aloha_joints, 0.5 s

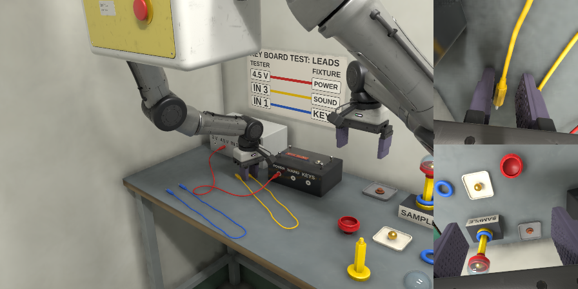R joints 26 37 -53 112 43 -97 55, 399 -185 250, 0 0 -100, 0 100 0, 94. L joints 14 7 -14 58 7 -70 86, 452 242 13, 1 5 -100, -97 23 0, 27. Torso joints 602. Camera -450 -607 655, 62 68 -39, 72 -69 -7
[0.237, 0.120, -0.243, 1.017, 0.129, -1.222, 1.502, 0.28, 0.462, 0.650, -0.926, 1.959, 0.756, -1.688, 0.968, 1.00, 0.602]

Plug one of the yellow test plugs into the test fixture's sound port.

[0.237, 0.119, -0.244, 1.010, 0.128, -1.217, 1.502, 0.00, 0.461, 0.650, -0.926, 1.961, 0.756, -1.689, 0.969, 1.00, 0.601]
